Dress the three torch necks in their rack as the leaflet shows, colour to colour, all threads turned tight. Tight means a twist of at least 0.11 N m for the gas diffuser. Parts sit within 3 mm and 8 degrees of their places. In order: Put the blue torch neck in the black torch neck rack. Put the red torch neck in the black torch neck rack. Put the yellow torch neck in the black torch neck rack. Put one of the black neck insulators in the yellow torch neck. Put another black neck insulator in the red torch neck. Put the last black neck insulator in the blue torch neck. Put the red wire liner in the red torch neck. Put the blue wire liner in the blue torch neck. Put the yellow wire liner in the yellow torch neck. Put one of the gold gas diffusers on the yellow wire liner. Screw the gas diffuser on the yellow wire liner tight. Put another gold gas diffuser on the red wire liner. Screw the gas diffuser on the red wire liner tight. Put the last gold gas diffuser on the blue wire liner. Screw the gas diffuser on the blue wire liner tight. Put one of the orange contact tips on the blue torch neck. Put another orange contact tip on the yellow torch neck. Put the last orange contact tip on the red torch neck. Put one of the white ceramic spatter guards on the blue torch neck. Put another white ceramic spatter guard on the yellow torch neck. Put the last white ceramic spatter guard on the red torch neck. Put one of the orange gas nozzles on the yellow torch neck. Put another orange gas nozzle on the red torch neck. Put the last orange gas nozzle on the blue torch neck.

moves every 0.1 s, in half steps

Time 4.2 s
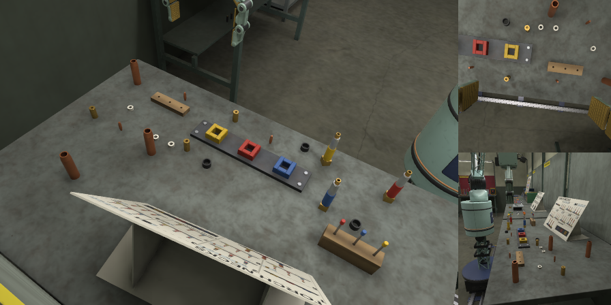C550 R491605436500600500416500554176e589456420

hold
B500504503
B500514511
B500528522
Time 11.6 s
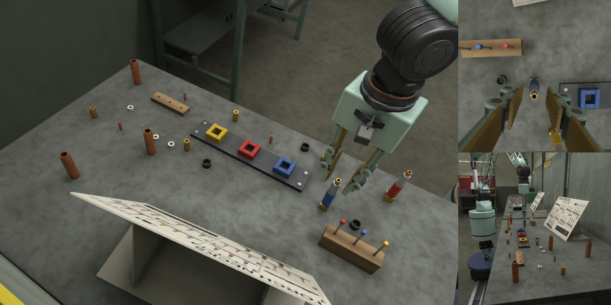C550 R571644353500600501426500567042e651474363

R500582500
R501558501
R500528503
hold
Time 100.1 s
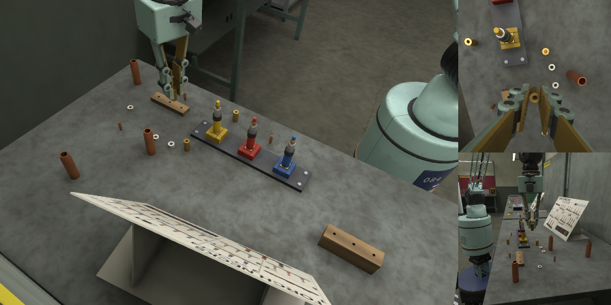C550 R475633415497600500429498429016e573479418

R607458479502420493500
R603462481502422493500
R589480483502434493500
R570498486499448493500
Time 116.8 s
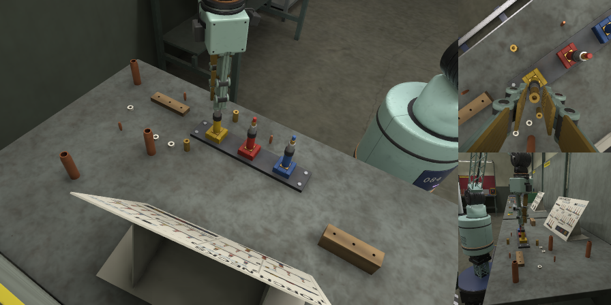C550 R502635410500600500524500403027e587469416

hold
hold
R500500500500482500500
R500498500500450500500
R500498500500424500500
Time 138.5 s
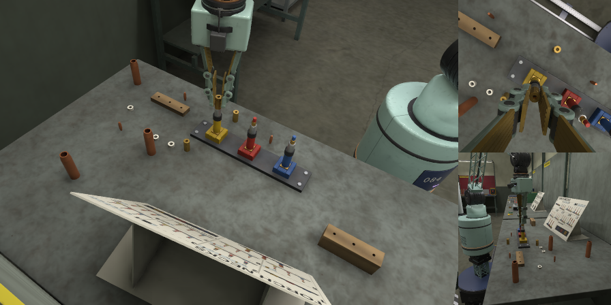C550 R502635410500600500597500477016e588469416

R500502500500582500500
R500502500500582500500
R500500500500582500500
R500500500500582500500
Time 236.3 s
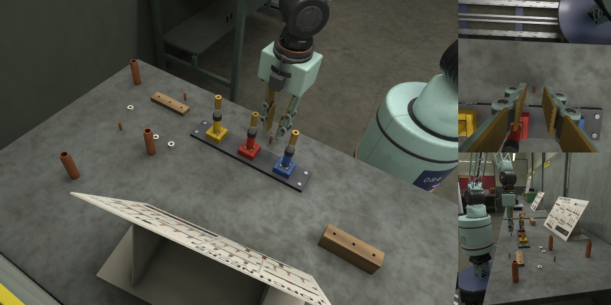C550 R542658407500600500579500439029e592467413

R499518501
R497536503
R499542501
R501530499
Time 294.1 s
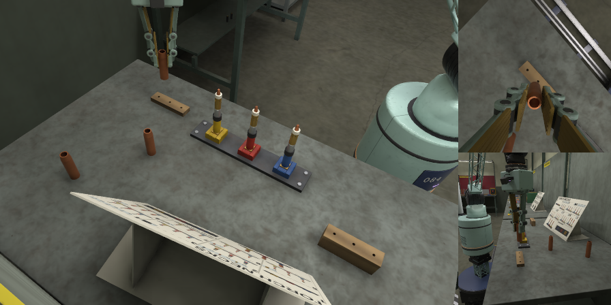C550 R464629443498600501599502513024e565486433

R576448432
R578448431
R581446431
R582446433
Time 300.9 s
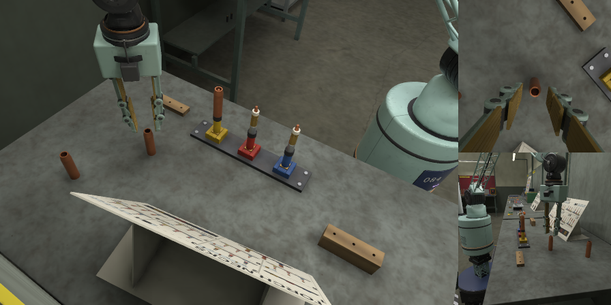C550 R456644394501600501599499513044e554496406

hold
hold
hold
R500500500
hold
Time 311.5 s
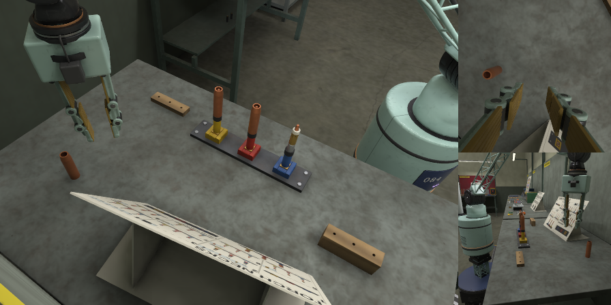C550 R433634376503600501596497526043e541512397

R396536482500494506500
R399532483498494507500
R422534484498496507505
R448538490
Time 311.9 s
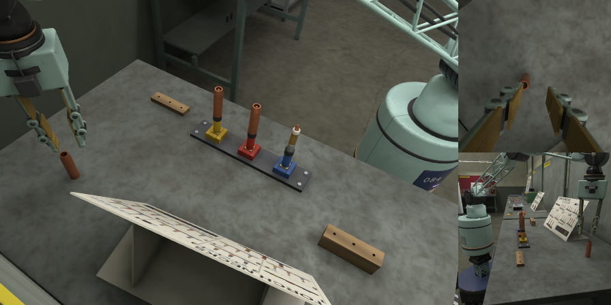C550 R414640373502600500595498530044e527535394

R475530493
R489518497498500504497
R496506498
hold
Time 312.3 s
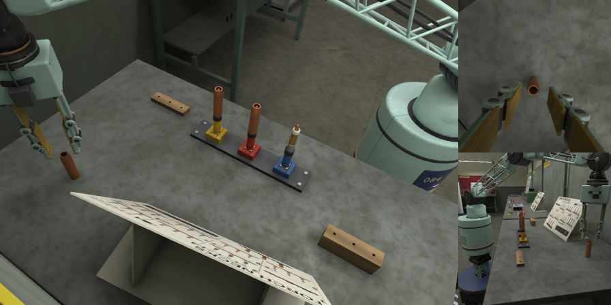C550 R411644372501600500595499530046e525540394

hold
hold
hold
hold
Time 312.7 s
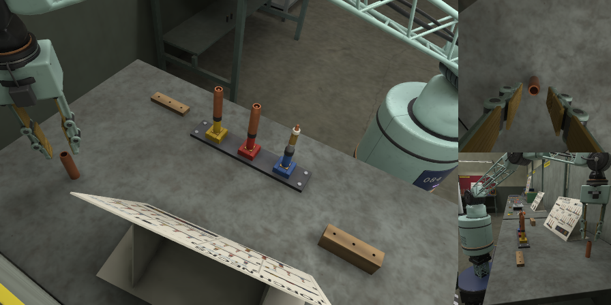C550 R411644372500600500595500530045e525539394

R499530501
R499558501
R499572501
R500556500
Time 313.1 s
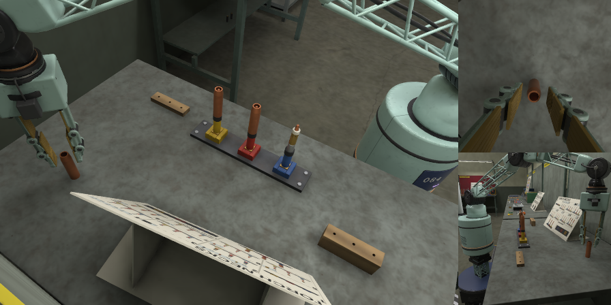C550 R410654372501600500595499530045e523543394

R501528499
R501512499
hold
R499498501501500501460
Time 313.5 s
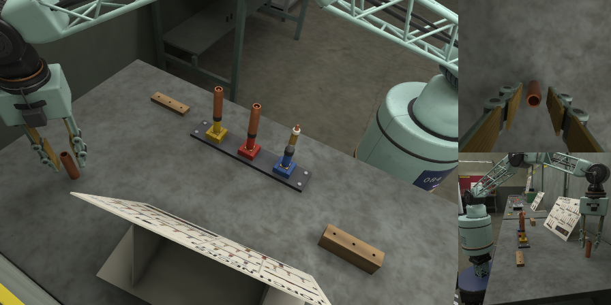C550 R411657372500600500595500530045e523543394

R500502500500500500460
R500500500500500500460
hold
hold
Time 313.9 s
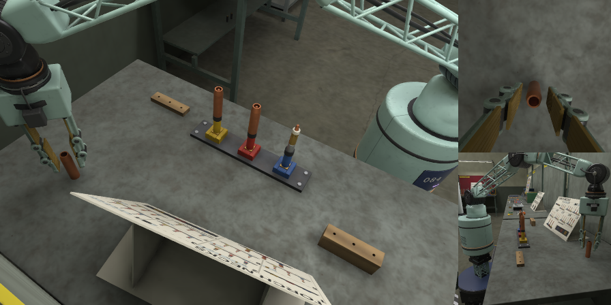C550 R410657372500600500595500530045e523543394

hold
R500500500500500500465
hold
hold
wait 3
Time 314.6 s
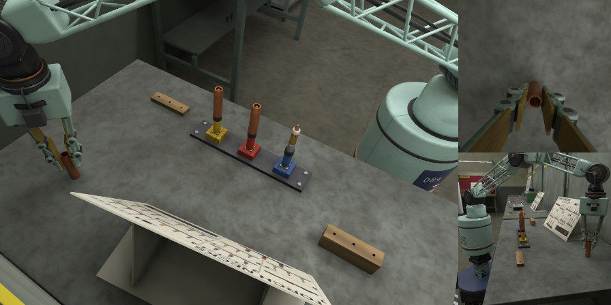C550 R410657372500600500595500530024e523543394

R501490499
R500480497
R499470499
R497470500
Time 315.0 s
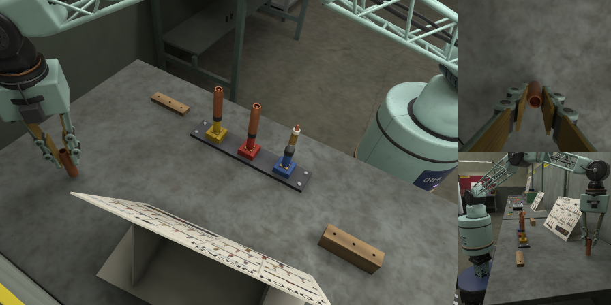C550 R410654372500600500595500530024e524542393

R499470501
R499472501
R500482500
hold
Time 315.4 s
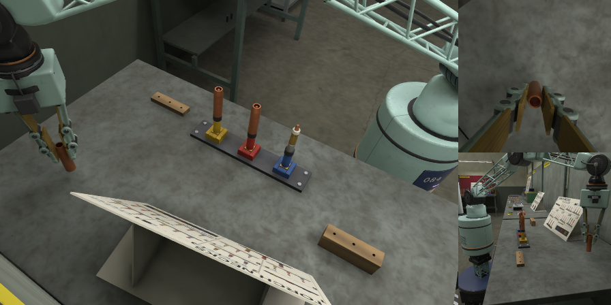C550 R410649372500600500595500530024e524541394

hold
hold
R531488502
R566476503
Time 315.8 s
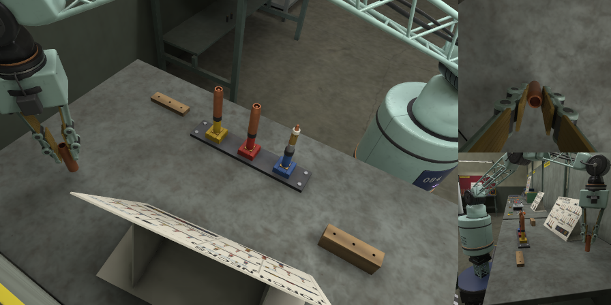C550 R414649372501600500595500530024e525539394

R597462504
R609462505
R611464508
R608464511
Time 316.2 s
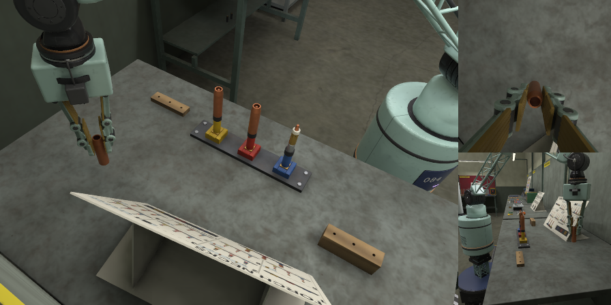C550 R433642373497600499595503530024e542512395

R609464508
R609464505
R609460505
R606460508
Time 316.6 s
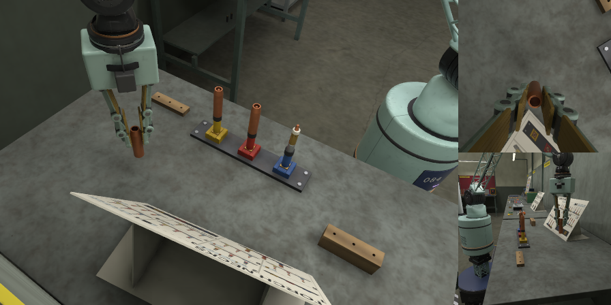C550 R458634375497600499595503530024e558493397

R606460511
R604462509
R604460506
R604460506
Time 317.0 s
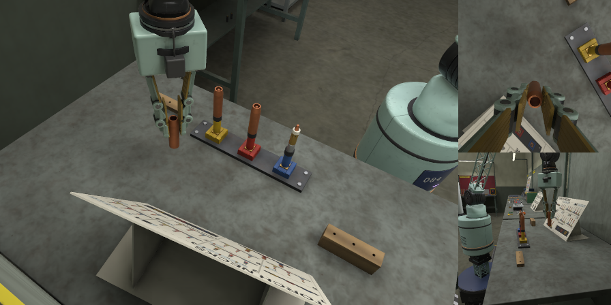C550 R479627376497600499595503530024e575479399

R607464506
R607468506
R609468508
R610464509
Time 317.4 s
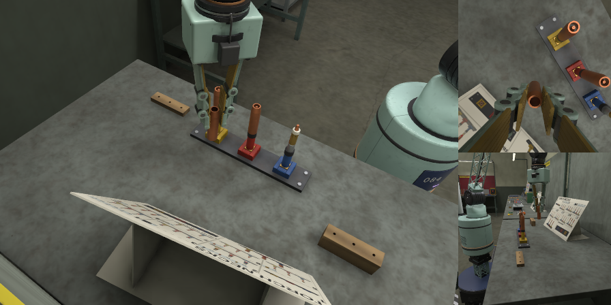C550 R502620378497600500595503530024e594467402

R611466508
R614468505
R612470505
R610466507
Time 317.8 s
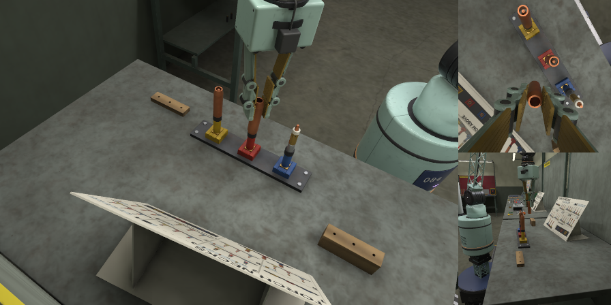C550 R522615379497600500595503530024e614458405

R607466506
R604466506
R589484507
R569502506
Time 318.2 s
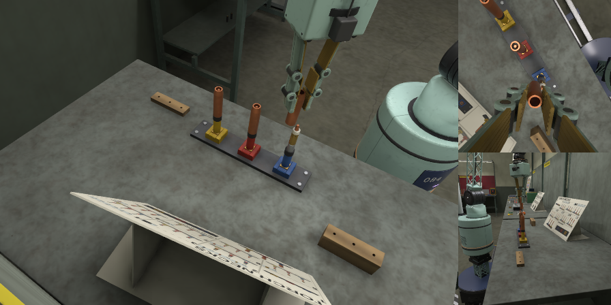C550 R546609381497600500595503530024e634452410

R537518502
R511522501
R497520500
R496512498
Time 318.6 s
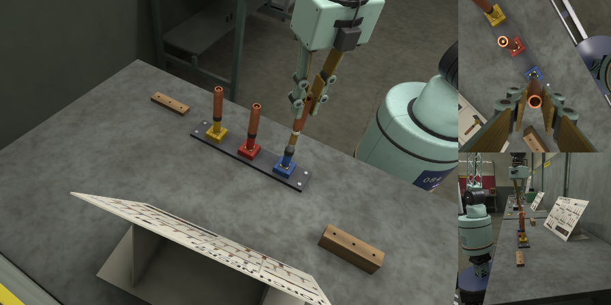C550 R549614381501600500595500530024e634452409

R499502499
hold
R500500500
hold
hold
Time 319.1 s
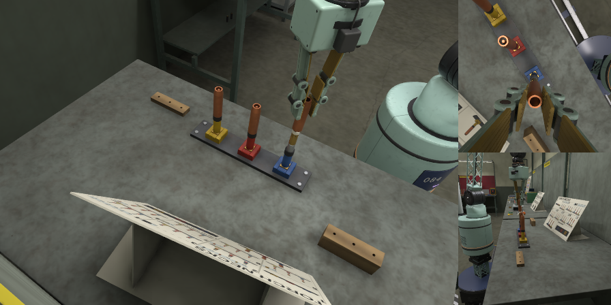C550 R548614381500600500595500530024e633452409

R497502500
R496506501
R497514500
R499522499
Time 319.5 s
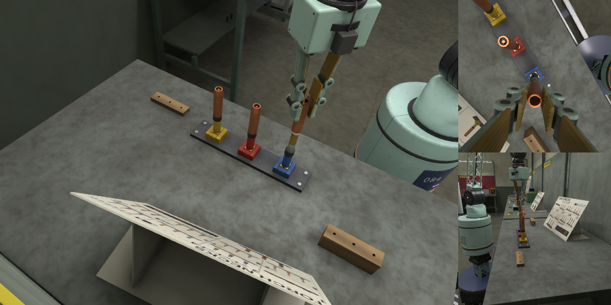C550 R548616381500600500595500530024e632452409

R500544497
R501560499
R503562500
R503556500
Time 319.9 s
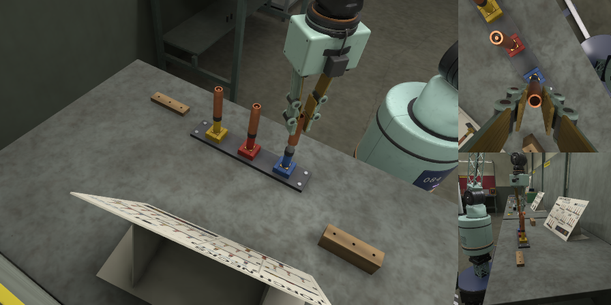C550 R548628381500600500595500530024e624455406

R501542499
R500528500
R500522500
R499526501
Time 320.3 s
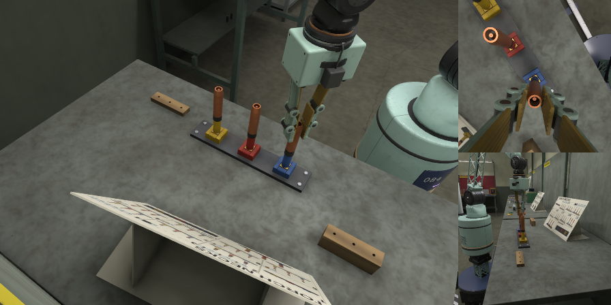C550 R548633381500600500595500530024e619456404

R499522501
hold
hold
R500500500
R500490503
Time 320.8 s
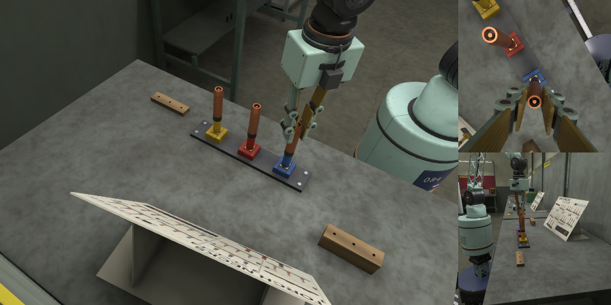C550 R548633381500600500595500530024e618457404

R500488503
hold
hold
hold
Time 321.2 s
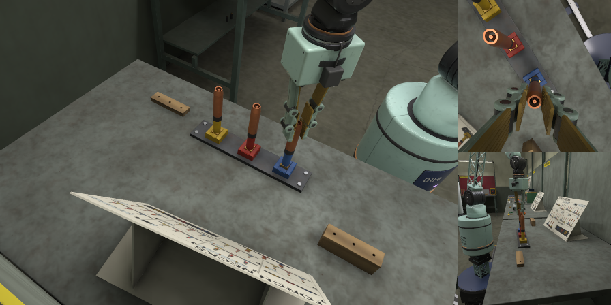C550 R548632381500600500596500530024e619456405

R501502499
R501508499500500500515
hold
hold
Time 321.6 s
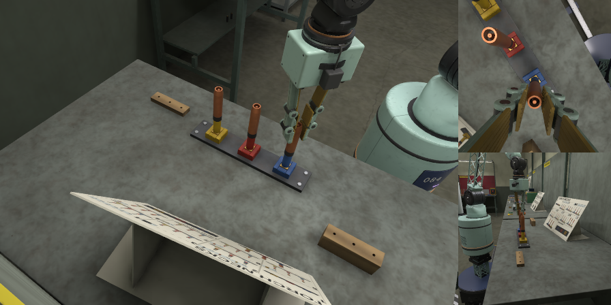C550 R548633381500600500595500530030e618457404

hold
hold
hold
R499472499500500500504
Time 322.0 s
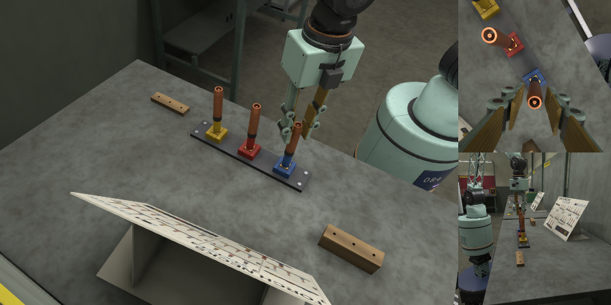C550 R548633381500600500595500530042e618457404

R497442500500500500509
R500418500
R499418499501500499521
R500426497
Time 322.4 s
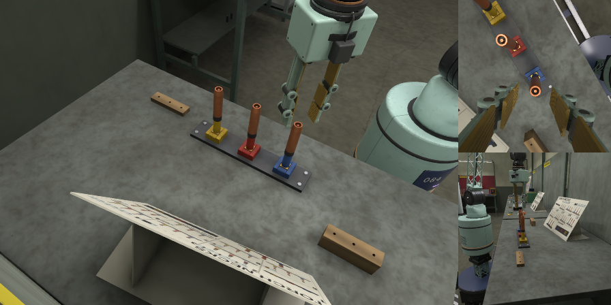C550 R548617381500600500595500530064e629453408

R500438497501500499534
R500446497
R501444499500500500531
R500446500
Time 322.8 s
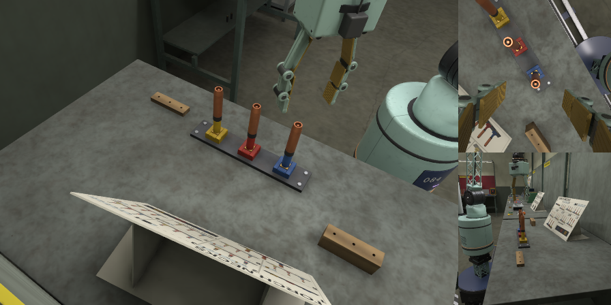C550 R548606380499600500595501530107e638451411

R499450501
R499470501
hold
hold
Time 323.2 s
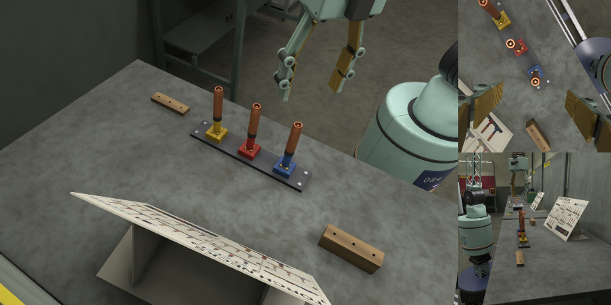C550 R548600380499600500595501530110e642450412

hold
R500500500
hold
hold
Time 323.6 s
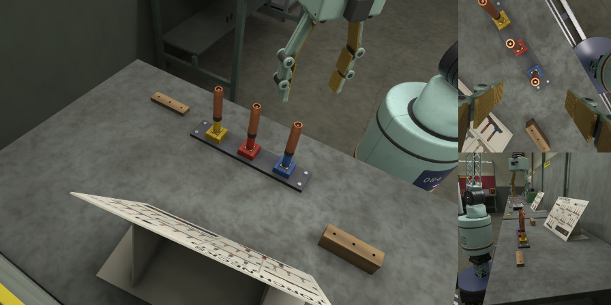C550 R548600380500600500595500530110e641450412

hold
hold
hold
hold
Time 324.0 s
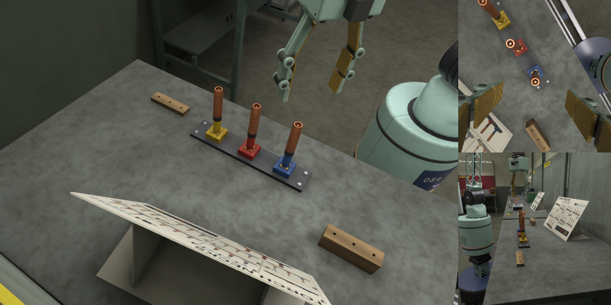C550 R548600380500600500595500530110e641450412

done
